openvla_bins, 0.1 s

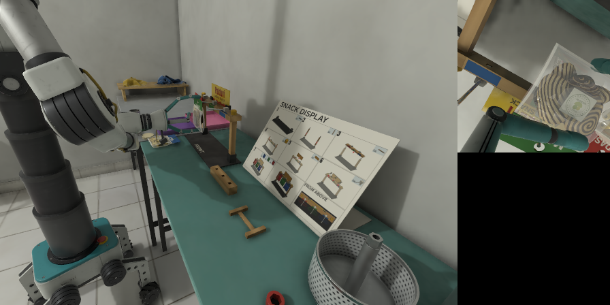R -112 -150 885, 90 -16 40, -43 -41 81, 130, tips 0 53 155, 70 40 199, -70 39 199. Base. Camera 441, 4 -89 -45

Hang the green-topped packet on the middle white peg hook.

130 128 129 128 128 128 168 128 128 128 128 128 128 128 128 128 128 128 128
